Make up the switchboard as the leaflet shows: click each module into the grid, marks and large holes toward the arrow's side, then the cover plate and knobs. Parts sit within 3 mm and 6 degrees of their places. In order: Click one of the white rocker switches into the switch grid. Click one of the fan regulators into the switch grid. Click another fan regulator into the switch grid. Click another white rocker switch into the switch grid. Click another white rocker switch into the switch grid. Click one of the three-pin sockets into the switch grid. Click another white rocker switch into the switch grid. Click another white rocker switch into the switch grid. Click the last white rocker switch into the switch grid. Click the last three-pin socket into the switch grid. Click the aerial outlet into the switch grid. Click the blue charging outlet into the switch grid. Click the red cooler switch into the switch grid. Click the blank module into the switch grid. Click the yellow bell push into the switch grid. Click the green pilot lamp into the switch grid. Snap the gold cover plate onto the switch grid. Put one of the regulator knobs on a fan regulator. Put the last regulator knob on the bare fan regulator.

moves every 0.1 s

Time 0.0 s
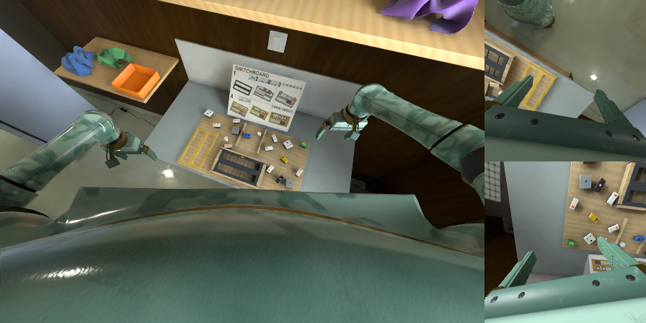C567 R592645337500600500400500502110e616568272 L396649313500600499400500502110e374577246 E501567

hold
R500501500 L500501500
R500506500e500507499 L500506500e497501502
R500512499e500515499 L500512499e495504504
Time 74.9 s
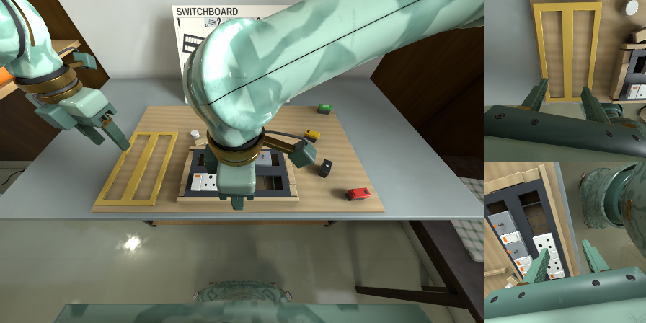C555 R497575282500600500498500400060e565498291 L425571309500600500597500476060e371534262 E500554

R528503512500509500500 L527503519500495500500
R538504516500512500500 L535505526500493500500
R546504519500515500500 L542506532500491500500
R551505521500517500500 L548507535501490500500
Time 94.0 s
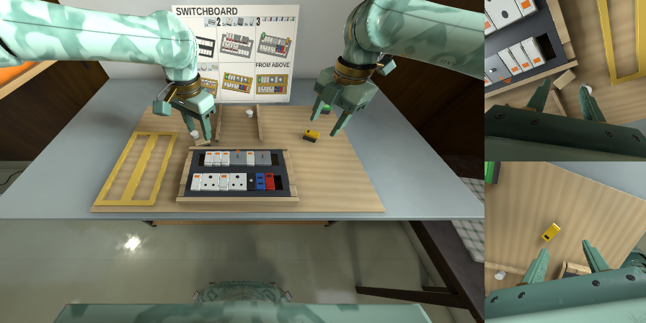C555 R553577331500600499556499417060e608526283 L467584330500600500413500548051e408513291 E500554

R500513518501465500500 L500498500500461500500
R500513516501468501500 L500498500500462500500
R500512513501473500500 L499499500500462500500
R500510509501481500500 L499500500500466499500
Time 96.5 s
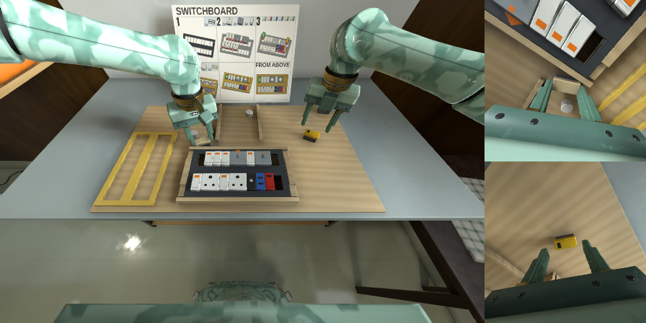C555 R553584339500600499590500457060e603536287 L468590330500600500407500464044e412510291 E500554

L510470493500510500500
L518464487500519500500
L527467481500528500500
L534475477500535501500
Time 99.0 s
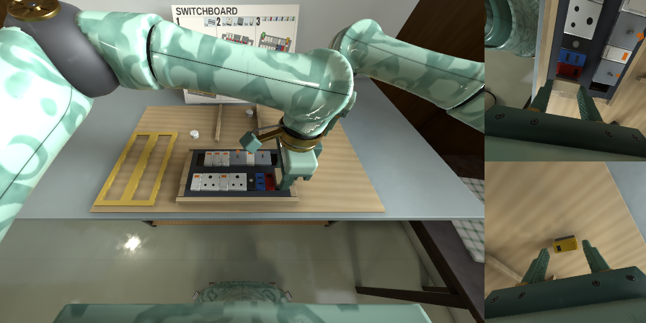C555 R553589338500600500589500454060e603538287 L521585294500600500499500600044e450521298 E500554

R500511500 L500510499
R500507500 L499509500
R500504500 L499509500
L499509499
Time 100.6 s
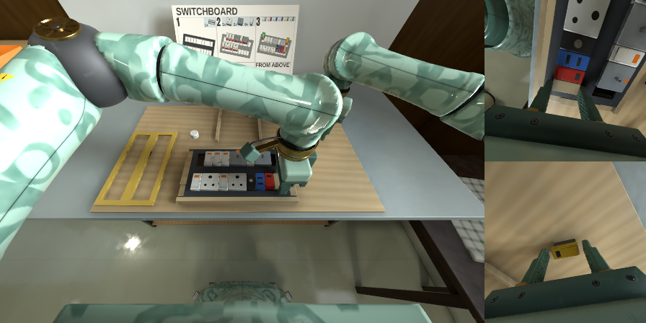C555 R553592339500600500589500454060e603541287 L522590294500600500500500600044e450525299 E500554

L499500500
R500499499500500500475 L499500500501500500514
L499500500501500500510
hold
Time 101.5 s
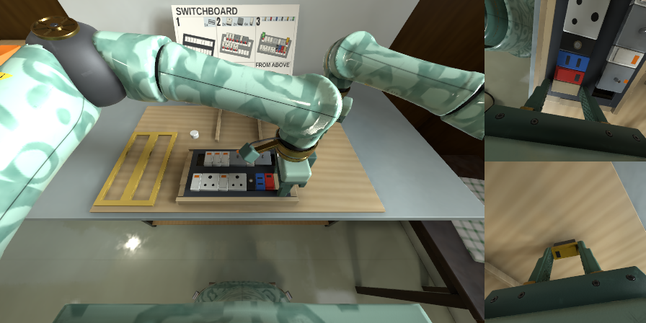C555 R552592338500600500588500453044e603541287 L521590294500600500500500600054e449524299 E500554

R491488493500508500500 L491486502
R483485486500516500500 L479482506
R475484479500524500500 L466481510500500500506
R468484474500530500500 L455481514
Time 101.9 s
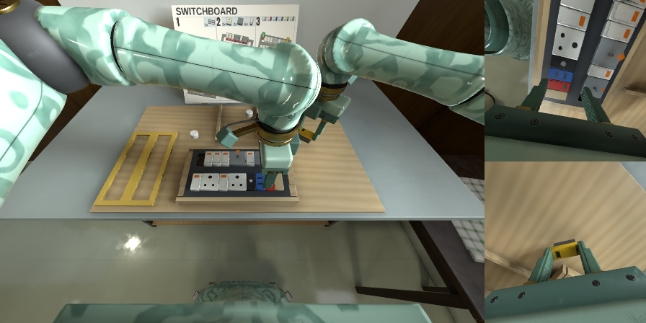C555 R544585332500600501571501429044e602535288 L510583298501600501500499600060e440520299 E500554

R464486471499533500500 L448484515
R463489470499535500500 L445486516
R463491470499535500500 L444488517
R467493473499531500500 L445490517
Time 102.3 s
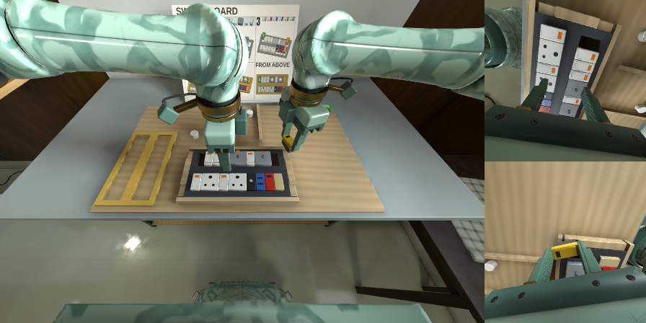C555 R528581319500600500526500404044e596525291 L486577305501600501500499600060e417517295 E500554

R472495477500527500500 L444491517
R480498484500519500500 L444492517
R487500489500512501500 L443492518
R494501495500506501500 L443493517
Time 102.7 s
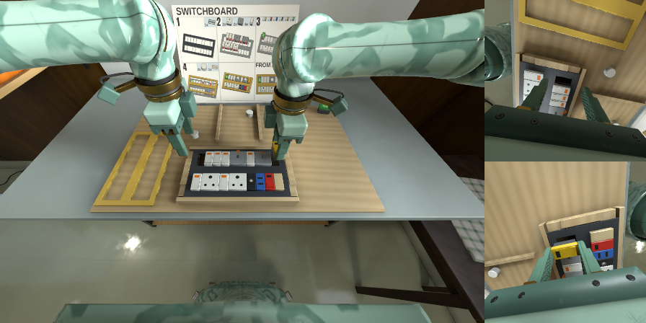C555 R520581313500600500501500400044e590519293 L461573313501600501500499600060e396519286 E500554

L445494516
L451495515
L457496513
L469498509
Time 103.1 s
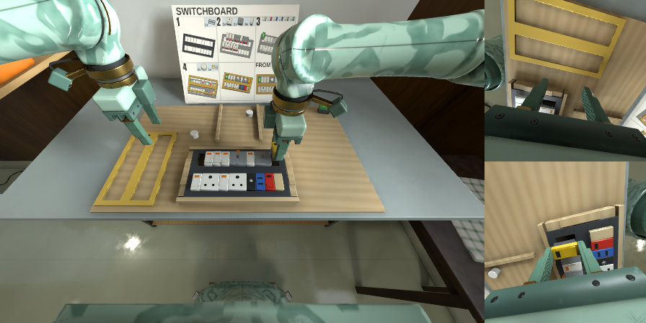C555 R520581313500600500500500400044e590519293 L441571319501600500500500600060e383522277 E500554

L480498506
L491499503
L497499501500499501500
hold
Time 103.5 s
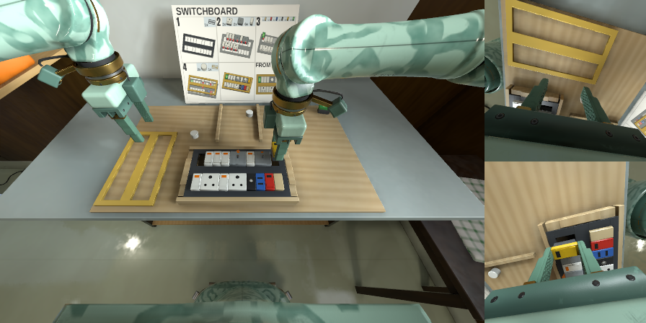C555 R520581313500600500500500400044e590519293 L438571320500600500499500600060e381522275 E500554

hold
R501501499
R501504499499501500500
R501507499
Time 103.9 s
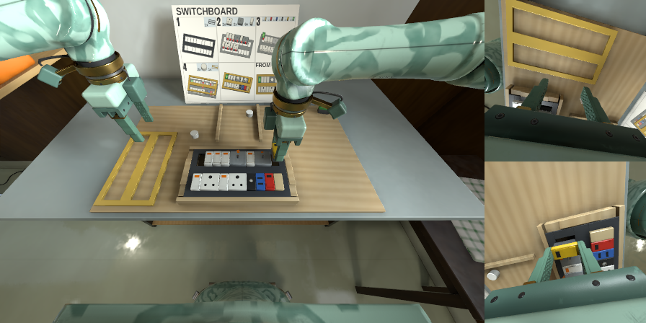C555 R521582313500600499500499400044e590520293 L438571320500600500499500600060e381522275 E500554

R501509499
R501510499
R500511499
R500510500
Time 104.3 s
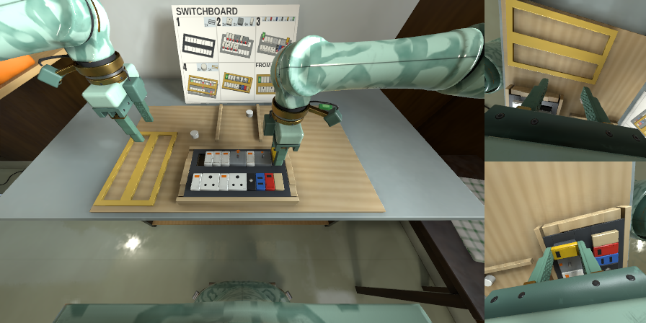C555 R521587313500600499500499400044e590523294 L438571320500600500499500600060e381522275 E500554

R500510499
R500509499
R500508500
R500508500
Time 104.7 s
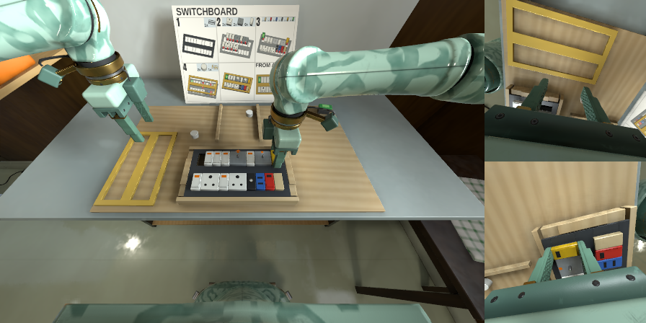C555 R521590313500600500500500400044e590525294 L438571320500600500499500600060e381522275 E500554

R500508500
hold
R500505499500500500500
hold
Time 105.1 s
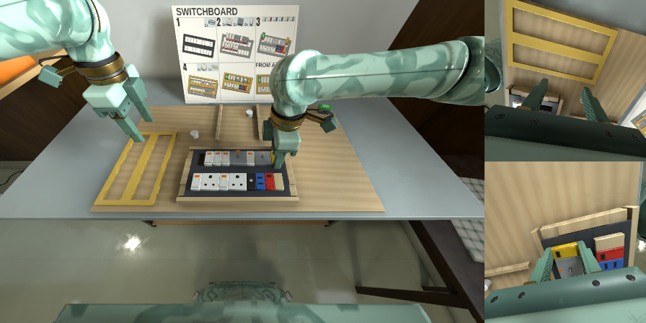C555 R521590313500600500500500400044e590525294 L438571320500600500499500600060e381522275 E500554

hold
R500502500
R500500500
R500499500
R500499499499500500514
R500499499499500500510
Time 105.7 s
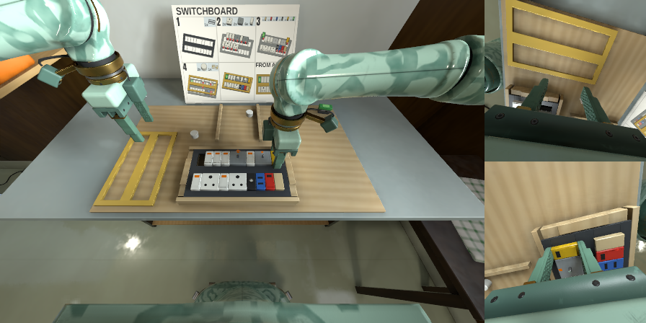C555 R521590313500600500500500400048e590525294 L438571320500600500499500600060e381522275 E500554

hold
R500500500500500500500
R500498499
R500492499
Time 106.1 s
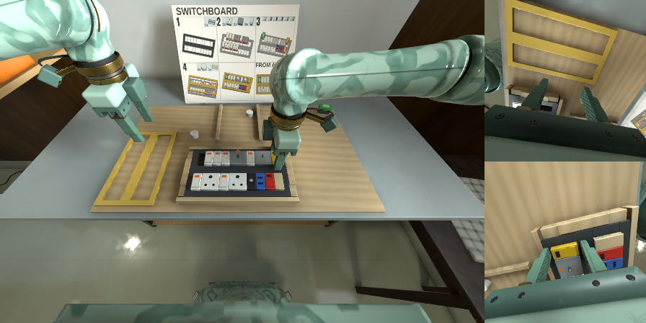C555 R521590313500600500500500400054e590525294 L438571320500600500499500600060e381522275 E500554

R500484500
R500475500
R500469500
R500474499
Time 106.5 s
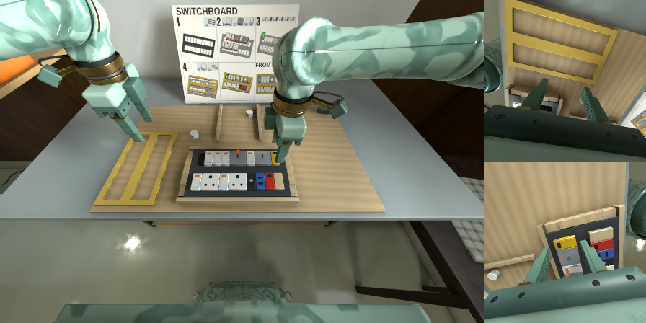C555 R521580313500600500500500400054e590518293 L438571320500600500499500600060e381522275 E500554

R500482499
R500490500
hold
hold
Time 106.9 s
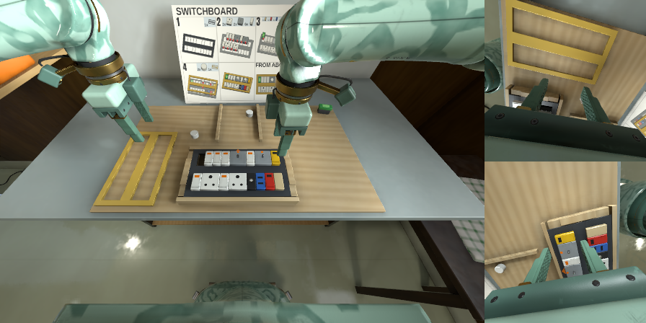C555 R521575313500600500500500400054e590515292 L438571320500600500499500600060e381522275 E500554

hold
hold
R500500499
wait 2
R501500499
B502500500
R500500499 B506500500
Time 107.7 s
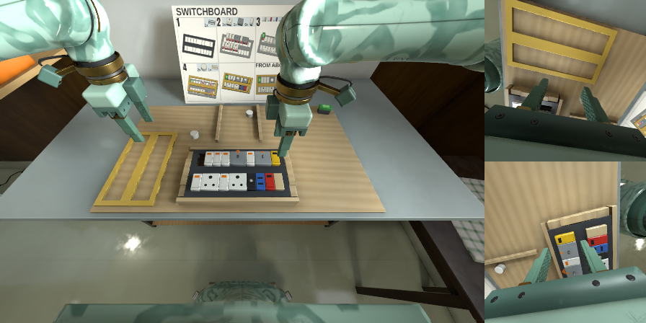C555 R521575313500600500500500400054e590515292 L438571320500600500499500600060e381522275 E500554

B511500500
B514500500
B516500500
B517500500
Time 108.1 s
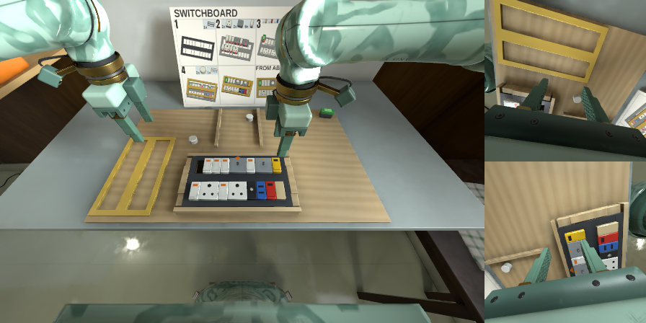C555 R521575313500600500500500400054e590515291 L438571320500600500499500600060e381522274 E500554

B517500500
B515500500
R500499499 B511500500
B507500500
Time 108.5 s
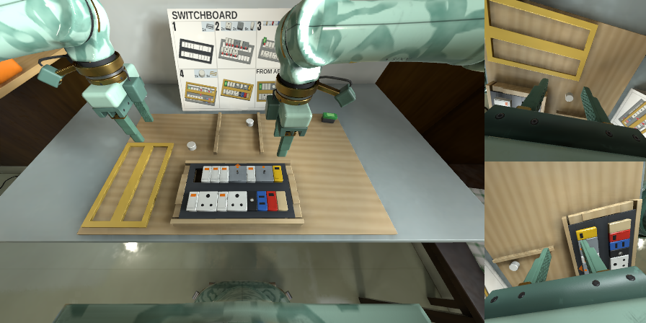C555 R521575313500600499500499400054e590515291 L438571320500600500499500600060e381522274 E500554

hold
hold
hold
hold
hold
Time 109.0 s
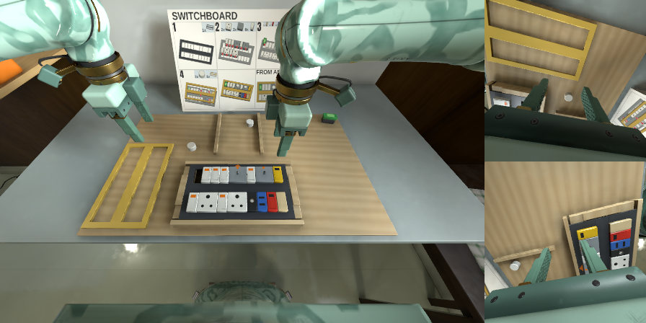C555 R521575313500600500500500400054e590515292 L438571320500600500499500600060e381522275 E500554

R507500505500495500506
R515501512500489500500
R525502522500481500500
R534503530500474500500
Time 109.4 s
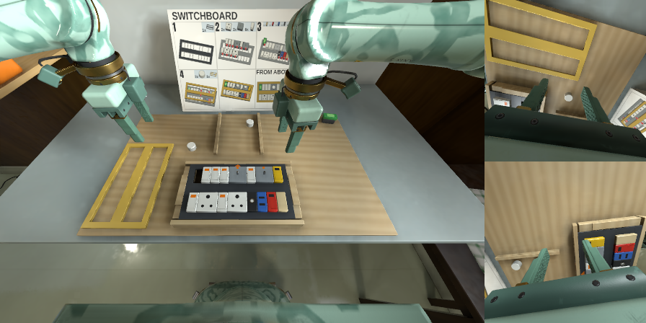C555 R527576318500600499517500401060e594519291 L438571320500600500499500600060e381522275 E500554

R541505535500470500500
R545505539501467500500
R547506541501465500500
R548506541501465500500
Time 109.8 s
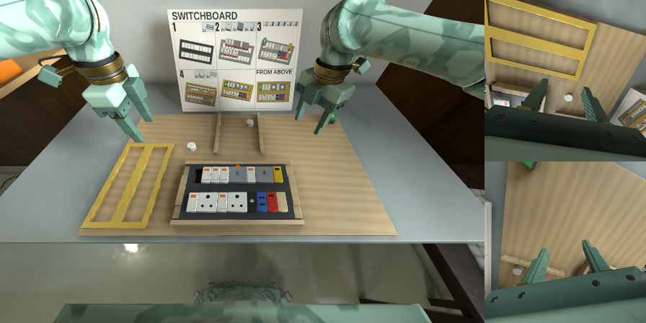C555 R546578335500600499562500421060e601529289 L438571320500600500499500600060e381522275 E500554

R547507541501465500500
R546507540501466500500
R541507537501469500500
R536507532502473499500
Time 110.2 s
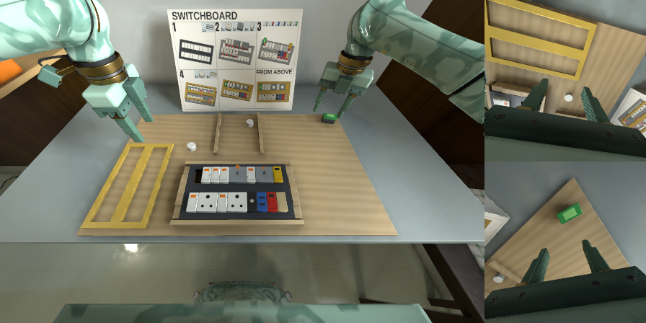C555 R566581352499600499592500461060e600537290 L438571320500600500499500600060e381522275 E500554

R526507522502480499500
R515506514501488499500
R507504507501494499500
hold
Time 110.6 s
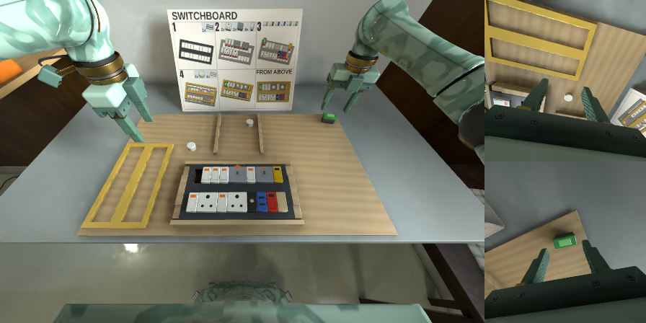C555 R574585359500600499598500482060e596540292 L438571320500600500499500600060e381522275 E500554

hold
hold
hold
hold
R500498500
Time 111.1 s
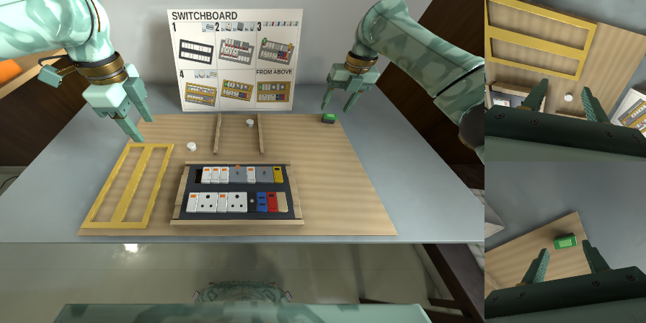C555 R574584359500600500598500482060e596540292 L438571320500600500499500600060e381522275 E500554

R500498501
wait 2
R500499499
hold
R500501499
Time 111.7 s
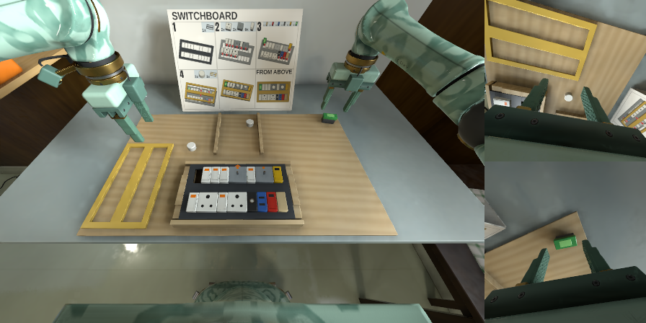C555 R574584360500600500598500481060e596540292 L438571320500600500499500600060e381522275 E500554

R500504500500501501500
R500508500500502501500
R500511500
R500512499
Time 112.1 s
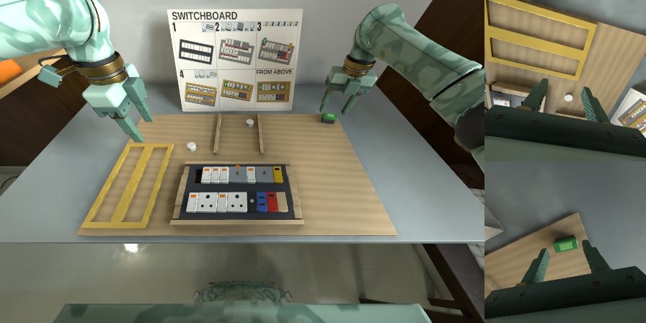C555 R574588360500600500598500480060e596542292 L438571320500600500499500600060e381522275 E500554

R500511499
R500508499
R500505500
R500502500500501500475
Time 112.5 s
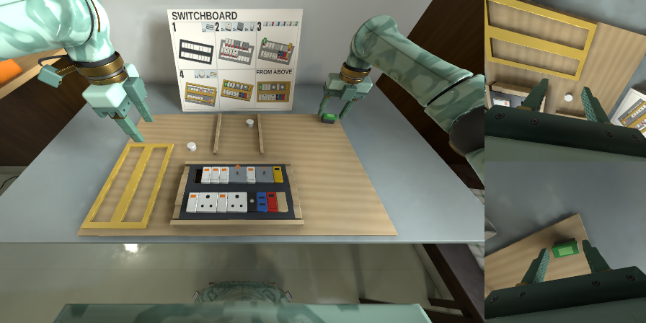C555 R574592360500600500598500480060e596544292 L438571320500600500499500600060e381522275 E500554

hold
hold
hold
R498496498501501500500
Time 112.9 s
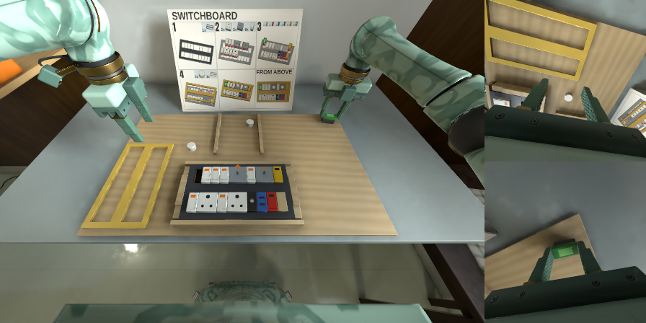C555 R574592360500600500598500479044e596544292 L438571320500600500499500600060e381522275 E500554

R493491495501503500500
R482486489500506500500
R470485482499511500500
R460486476499515500500
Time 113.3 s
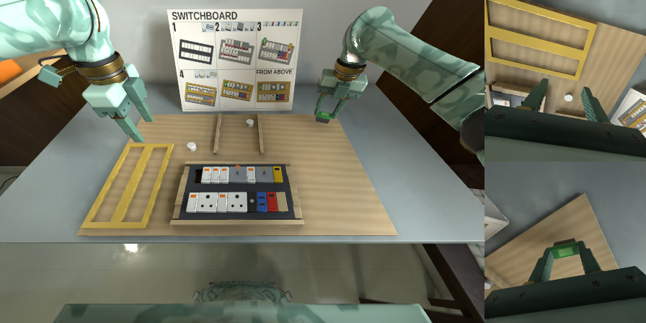C555 R564586354500600500594500466044e598542291 L438571320500600500499500600060e381522275 E500554

R453487472500517500500
R449489469499519500500
R447491468499520500500e489481506
R447492469499520501500
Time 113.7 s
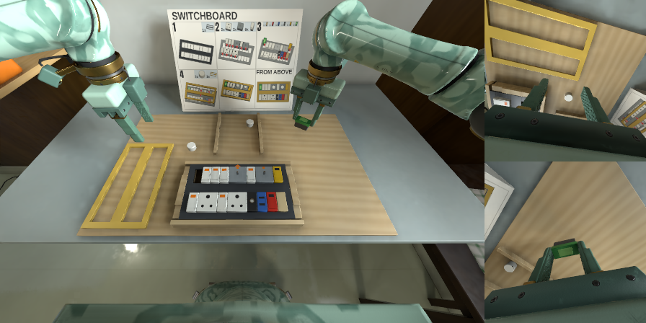C555 R542582341500600501581500441044e596535292 L438571320500600500499500600060e381522275 E500554

R447492469499520501500
R446493468499520500500
R446494468500520500500
R446495469500520500500
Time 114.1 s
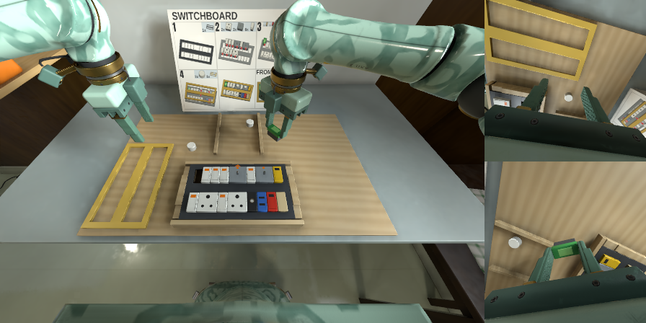C555 R519579328501600501559500419044e585528296 L438571320500600500499500600060e381522275 E500554

R446496468500520501500
R446496468500520501500
R447497469500519500500
R447498469500520500500
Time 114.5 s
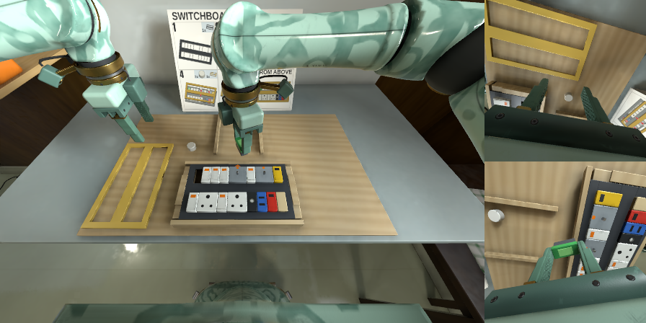C555 R495578314501600500533500405044e568520299 L438571320500600500499500600060e381522275 E500554

R447499469500520501500
R449500471500519501500
R456501474500516501500
R465503480500513501500
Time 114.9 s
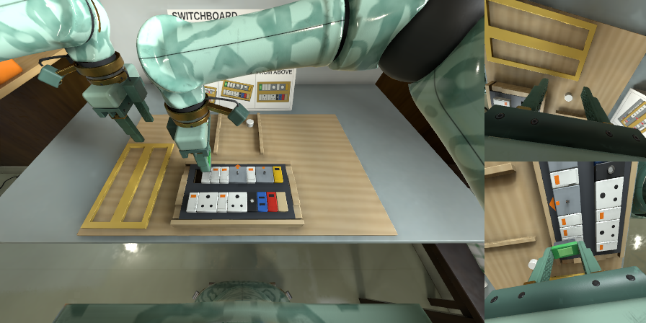C555 R475579302501600500506500400044e548515297 L438571320500600500499500600060e381522275 E500554

R477505487500508501500
R487505492500504501500
hold
hold
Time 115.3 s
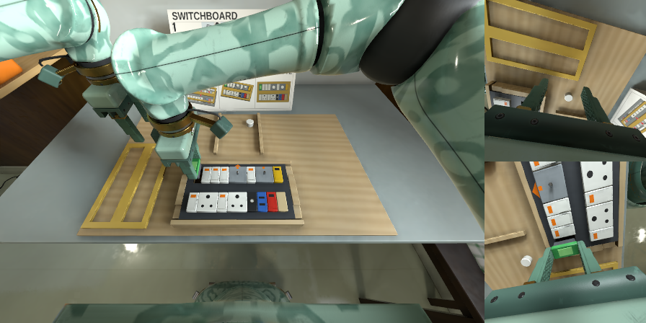C555 R470581299500600500500500400044e541515296 L438571320500600500499500600060e381522275 E500554

hold
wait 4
R500502499
R500504498
R500507498
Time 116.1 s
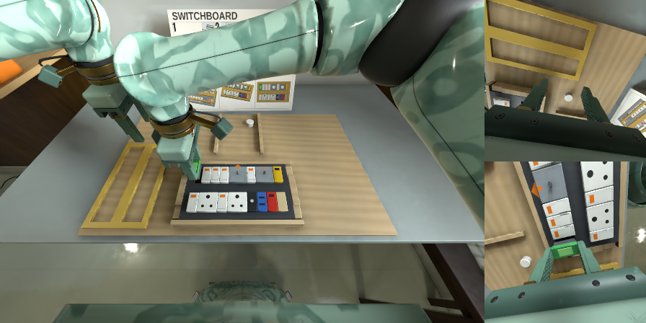C555 R470582299500600500500500400044e541515296 L438571320500600500499500600060e381522275 E500554

R500509499
R500510500
R500511499
R500510499
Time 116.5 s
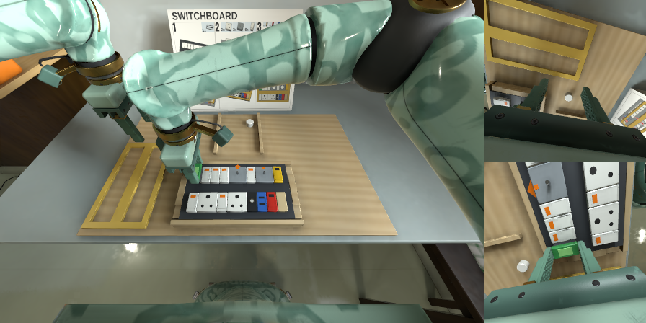C555 R470586299500600500500500400044e541518297 L438571320500600500499500600060e381522275 E500554

R500510499
R500510500
R500509500
R500509500
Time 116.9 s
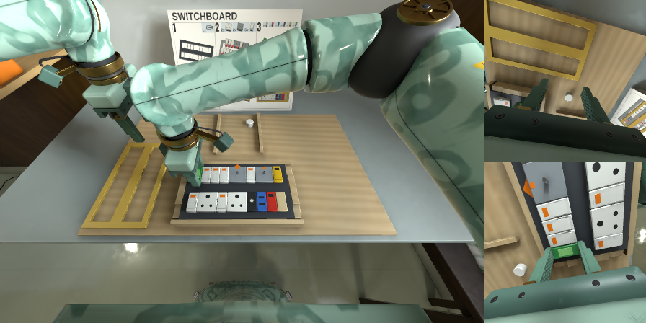C555 R470590299500600500500500400044e541520298 L438571320500600500499500600060e381522275 E500554

R500507500
hold
hold
R500503500
R500500500
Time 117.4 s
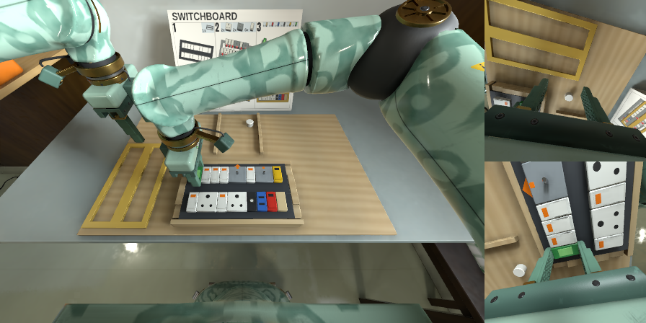C555 R470589299499600500500500400044e541521298 L438571320500600500499500600060e381522275 E500554

R500499500
R500499500500500500515
R500499500500500500510
hold
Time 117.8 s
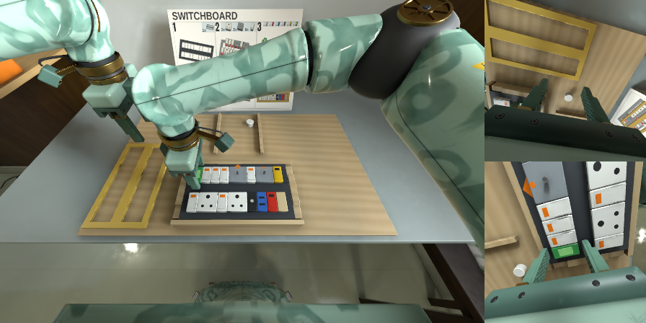C555 R470589299499600499500499400054e541520298 L438571320500600500499500600060e381522275 E500554

R500499499
R501498499 L500499499500499500482
R504494500 L499499497500494500500
R510489501 L497500494500488500500
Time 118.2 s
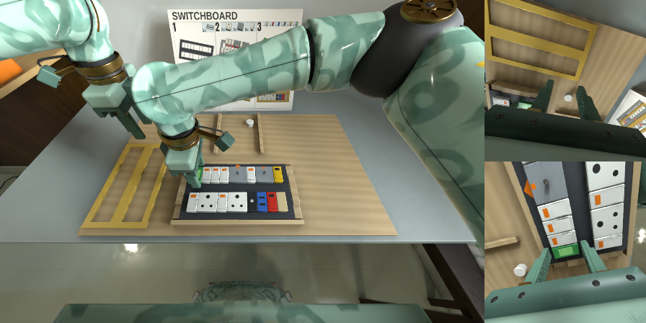C555 R470588299499600500500500400054e542519298 L437571320500600500495500600042e381522274 E500554

R522485501 L494500490500480500500
R535484503500500499506 L492500486500472500500
R545484504 L491500483500466500500
R551486505500500500500 L491500483500463500500
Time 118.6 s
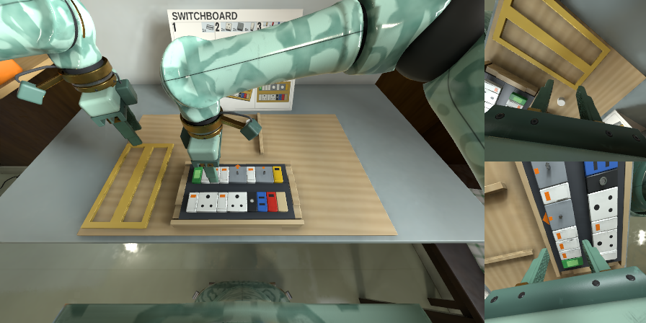C555 R484582301500600500500500400060e555514298 L434572314500600501456499590042e377520269 E500554

R555487506 L490500482499461500500
R557488505 L489501481499461500500
R557489505 L489502481500461500500
R555490505 L490502482500462500500
